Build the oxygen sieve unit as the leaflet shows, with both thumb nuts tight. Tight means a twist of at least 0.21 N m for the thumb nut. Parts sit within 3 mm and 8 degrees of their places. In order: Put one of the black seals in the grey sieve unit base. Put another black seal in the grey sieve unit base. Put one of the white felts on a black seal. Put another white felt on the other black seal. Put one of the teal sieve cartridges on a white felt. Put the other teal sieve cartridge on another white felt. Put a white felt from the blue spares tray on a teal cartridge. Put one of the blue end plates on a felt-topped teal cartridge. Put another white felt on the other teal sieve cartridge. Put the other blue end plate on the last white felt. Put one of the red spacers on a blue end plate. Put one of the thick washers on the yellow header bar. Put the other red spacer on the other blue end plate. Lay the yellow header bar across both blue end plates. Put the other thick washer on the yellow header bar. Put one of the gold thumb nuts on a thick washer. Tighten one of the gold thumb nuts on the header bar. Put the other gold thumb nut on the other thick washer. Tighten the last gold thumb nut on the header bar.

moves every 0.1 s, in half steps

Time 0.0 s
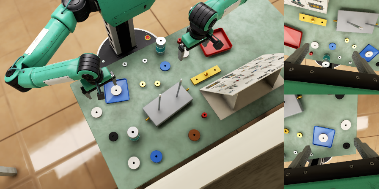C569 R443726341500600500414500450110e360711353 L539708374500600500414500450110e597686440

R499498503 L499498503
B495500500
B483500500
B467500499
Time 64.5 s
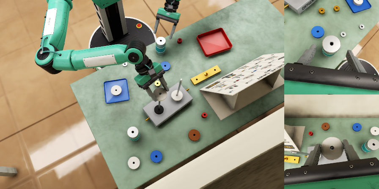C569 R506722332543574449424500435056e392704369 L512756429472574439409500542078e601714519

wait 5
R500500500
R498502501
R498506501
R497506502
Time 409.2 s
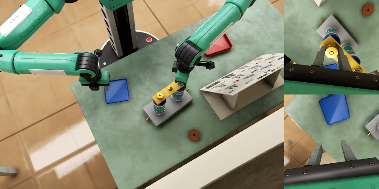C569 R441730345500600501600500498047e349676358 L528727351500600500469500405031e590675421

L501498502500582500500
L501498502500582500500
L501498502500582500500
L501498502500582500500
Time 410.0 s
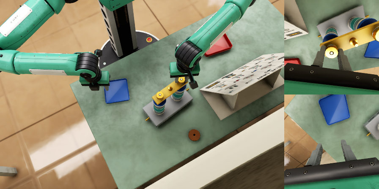C569 R441730345500600501600500498047e349676358 L528727351500600500400500502031e590673421

L499498503498570501500
L499498503500540500500
hold
hold
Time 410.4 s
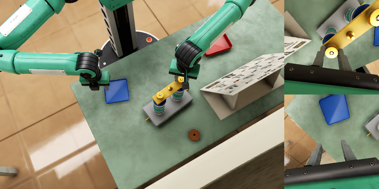C569 R441729345500600501600500498047e349676358 L528727351500600500404500527031e590673421

L499498503500500500517
hold
hold
L502498503
hold
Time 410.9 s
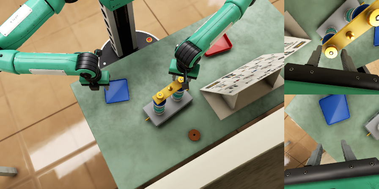C569 R441730345500600501600500498047e349676358 L528727351500600501404500527048e589673421

hold
hold
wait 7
L499498503500490500500
L499498503500466500500
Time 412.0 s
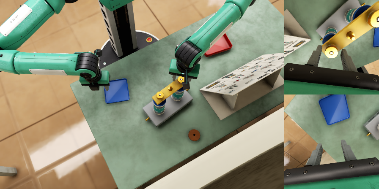C569 R441730345500600501600500498047e349676358 L528727351500600501402500521048e589673421

L501498502500446500500
L502498503500438500500
L501498504500436500500
L501498504500438500500
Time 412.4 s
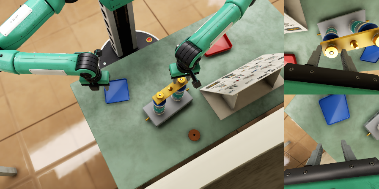C569 R441730345500600501600500498047e349676358 L528727351500600501402500482048e589674421

L499498503499438498500
L499498503499436498500
L499498503498436501500
L502498503498438501500
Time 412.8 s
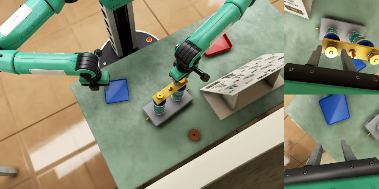C569 R441730345500600501600500498047e349676358 L528727351500600500424500435048e589674421

L502498503500438500500
L502498503500436500500
L499500503500436500500
L499500503500438500500
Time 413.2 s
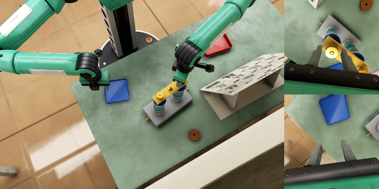C569 R441730345500600501600500498047e349676358 L528727351500600500456500410048e590675421

L499498503500438500500
L501496502500436500500
L501498502498436501500
L501498502498438501500
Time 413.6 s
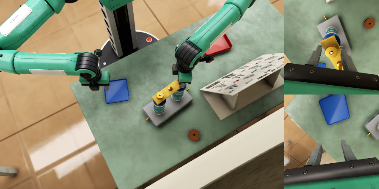C569 R441730345500600501600500498047e349676358 L528727351500600500501500400048e589675421

L502498503500438500500
L501498504500436500500
L499498503499436498500
L499498503499438498500
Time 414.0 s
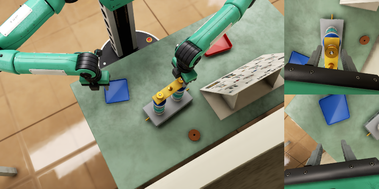C569 R441730345500600501600500498047e349676358 L528727351500600500551500414048e589676421

L499498503500438500500
L501498504500436500500
L502498503500436500500
L502498503500438500500
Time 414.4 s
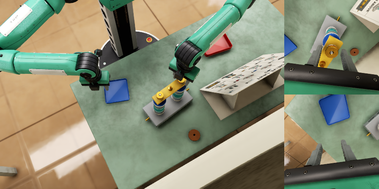C569 R441730345500600501600500498047e349676358 L528727351500600500584500446048e589677421

L501500502500438500500
L499500503500446500500
L499498503500470500500
hold
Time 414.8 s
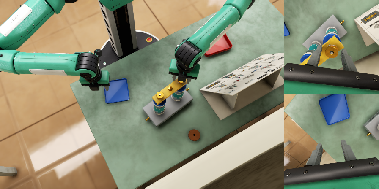C569 R441730345500600501600500498047e349676358 L528727350500600500596500474048e589678421

hold
L501498504
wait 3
L502498503500500500494
hold
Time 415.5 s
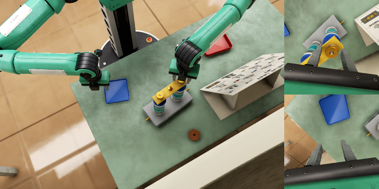C569 R441730345500600501600500498047e349676358 L528727351500600500596500473046e589677421

L501498502500500500494
L499498503498500501494
L499498503498500501494
L501500504500500500494
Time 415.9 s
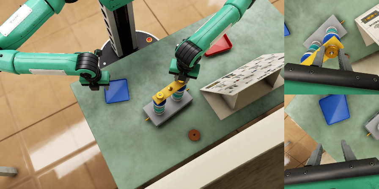C569 R441730345500600501600500498047e349676358 L528727351500600500596500473034e589678421

L501498502500500500494
hold
L499498503500500500494
hold
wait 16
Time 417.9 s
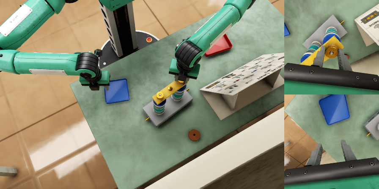C569 R441730345500600501600500498047e349676358 L528727351500600500596500473031e589677421

L502498503500512500500
L502498503500542500500
L501498502500570500500
L501498502500580500500
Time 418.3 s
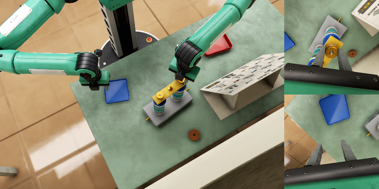C569 R441729345500600501600500498047e349676358 L528727351500600501581500442031e589677421

L501498502498582501500
L501498502498582501500
L501498502500582500500
L501498502500582500500
